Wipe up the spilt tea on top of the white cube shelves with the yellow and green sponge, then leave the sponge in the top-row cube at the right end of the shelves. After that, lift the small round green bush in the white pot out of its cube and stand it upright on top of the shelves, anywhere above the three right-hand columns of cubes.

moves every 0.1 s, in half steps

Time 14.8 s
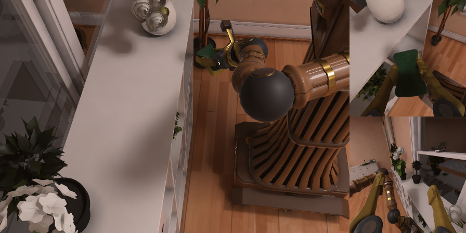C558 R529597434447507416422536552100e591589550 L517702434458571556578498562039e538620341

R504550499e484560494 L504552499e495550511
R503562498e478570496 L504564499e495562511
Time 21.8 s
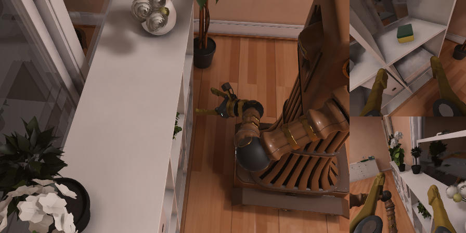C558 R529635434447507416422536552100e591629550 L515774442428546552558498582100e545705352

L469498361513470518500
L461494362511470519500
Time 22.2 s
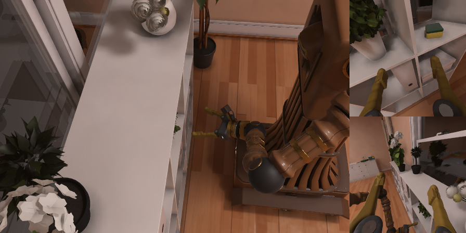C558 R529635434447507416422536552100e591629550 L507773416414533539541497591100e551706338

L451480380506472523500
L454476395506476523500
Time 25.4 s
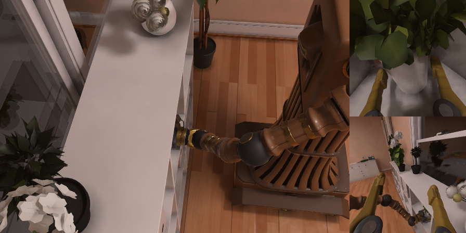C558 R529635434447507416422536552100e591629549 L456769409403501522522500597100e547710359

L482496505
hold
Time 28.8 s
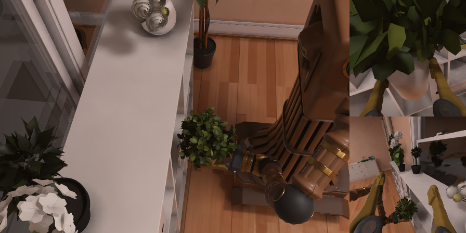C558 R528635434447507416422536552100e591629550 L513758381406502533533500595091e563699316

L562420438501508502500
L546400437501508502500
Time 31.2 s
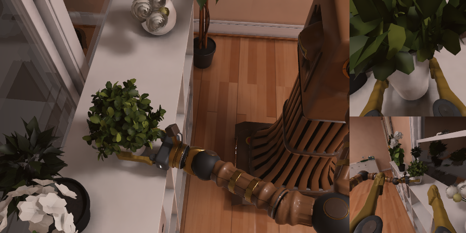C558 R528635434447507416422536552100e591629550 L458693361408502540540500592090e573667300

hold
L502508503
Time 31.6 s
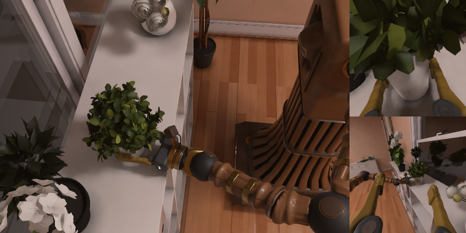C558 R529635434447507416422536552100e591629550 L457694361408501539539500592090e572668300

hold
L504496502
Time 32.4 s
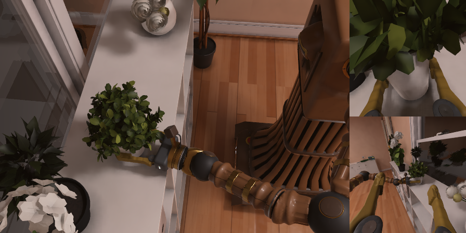C558 R529635434447507416422536552100e591629550 L457694361408501539539500592090e571668300

hold
L504496502500500500514
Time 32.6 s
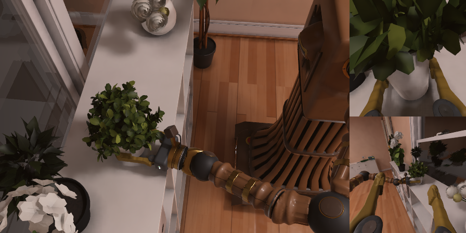C558 R529635434447507416422536552100e591629550 L457694361408501539539500592090e571668300

hold
hold
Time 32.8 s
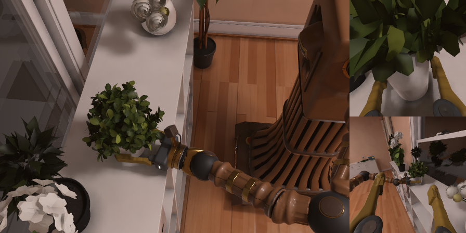C558 R529635434447507416422536552100e591629550 L457694362408501539539500592100e571668301

hold
L508498497
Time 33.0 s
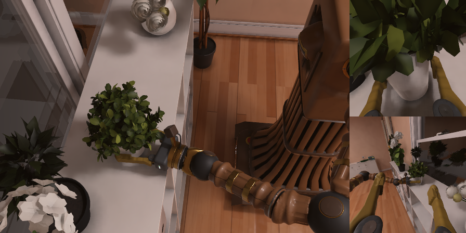C558 R529635434447507416422536552100e591629550 L457694362408501539539500592100e571668301

L523500491
L540500484
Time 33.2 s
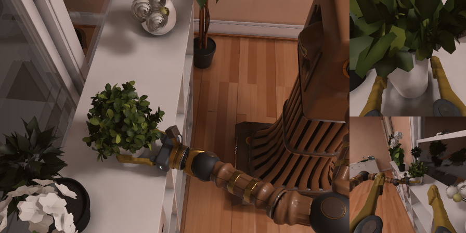C558 R529635434447507416422536552100e591629550 L459694361408502539539500592100e572668300

L559498476
L570496471499500498500
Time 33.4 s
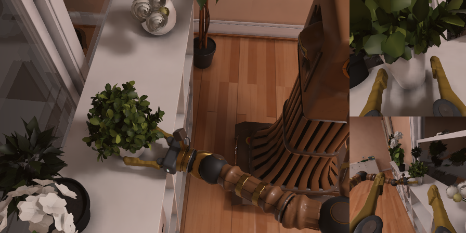C558 R529635434447507416422536552100e591629550 L464694358408502539539500592100e576668298

L579494467
L587492464499500498500
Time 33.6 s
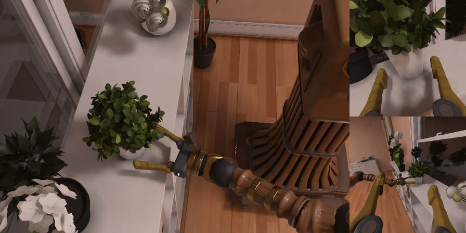C558 R529635434447507416422536552100e591629550 L471694356408503539539500592100e583667295

L593490462499500498500
L595490461498500497500
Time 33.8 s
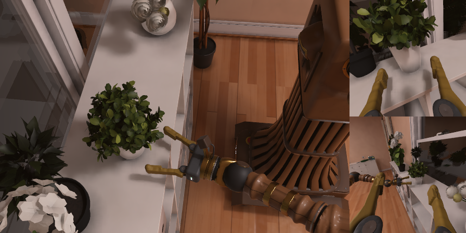C558 R529635434447507415422536552100e591629550 L478694352408503539539500592100e591667292

L589490463
L579492467498500497500
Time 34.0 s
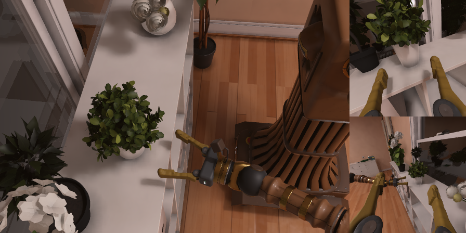C558 R529635434447507415422536552100e591629550 L486693349408505538538500592100e600667290

L566492472
L551494479499500498500
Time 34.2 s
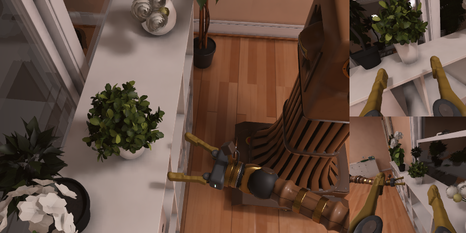C558 R529635434447507415422536552100e591629550 L491692347408506538538500592100e607667289

L531496488
L515498494
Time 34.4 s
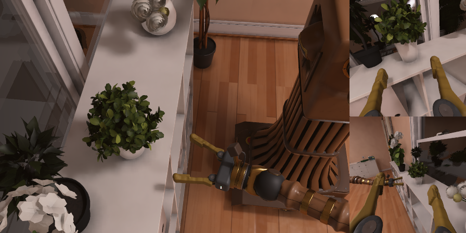C558 R529635434447507416422536552100e591629550 L494692346408506538538500592100e611667289

hold
hold
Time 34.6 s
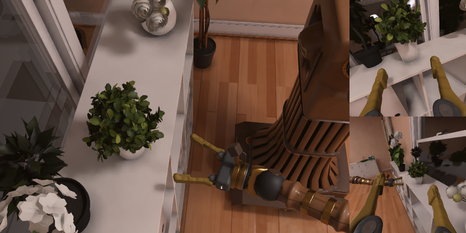C558 R529635434447507416422536552100e591629550 L494692346408506538538500592100e611667289

hold
hold
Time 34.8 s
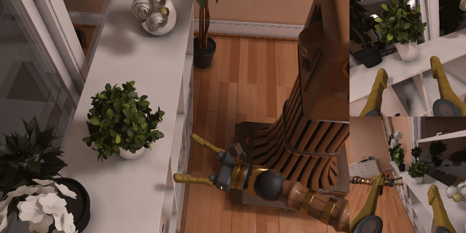C558 R529635434447507416422536552100e591629550 L494692346408506538538500592100e611667289

hold
L504500495
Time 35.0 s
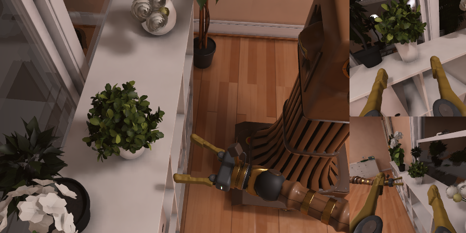C558 R529635434447507416422536552100e591629550 L494692346408506538538500592100e611667289

hold
hold
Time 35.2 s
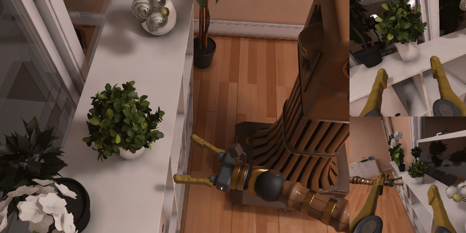C558 R529635434447507416422536552100e591629550 L494692346408506538538500592100e612667289

hold
hold
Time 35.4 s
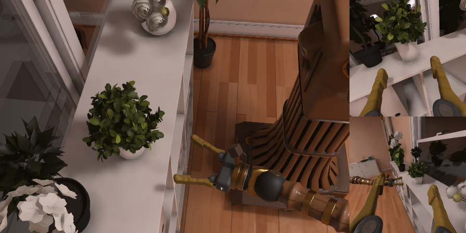C558 R529635434447507416422536552100e591629550 L494692345408506538538500592100e612667289

hold
hold
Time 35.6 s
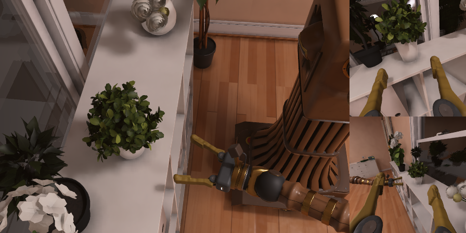C558 R529635434447507416422536552100e591629550 L494692345408506538538500592100e612667289

hold
hold
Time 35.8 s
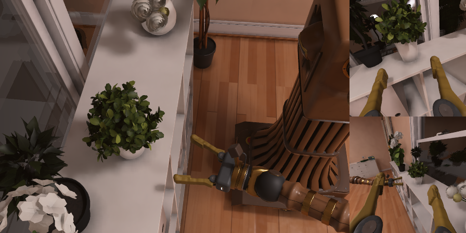C558 R529635434447507416422536552100e591629550 L494692345408506538538500592100e612667289

hold
hold
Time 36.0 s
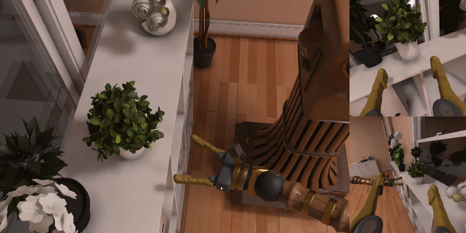C558 R529635434447507416422536552100e591629550 L494692345408506538538500592100e612667289

hold
hold
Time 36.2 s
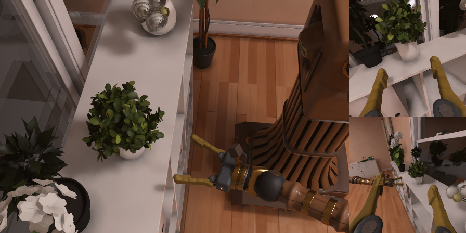C558 R529635434447507416422536552100e591629550 L494692345408506538538500592100e612667289

hold
hold
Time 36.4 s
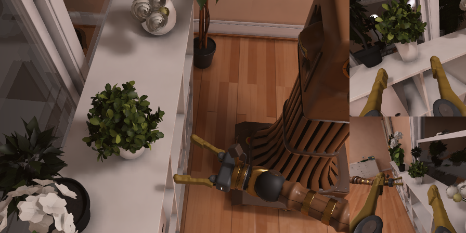C558 R529635434447507416422536552100e591629550 L494692345408506538538500592100e612667289

hold
hold
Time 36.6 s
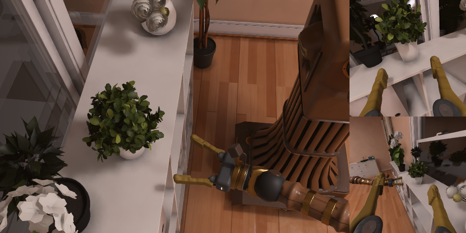C558 R529635434447507416422536552100e591629550 L494692345408506538538500592100e612667289

done
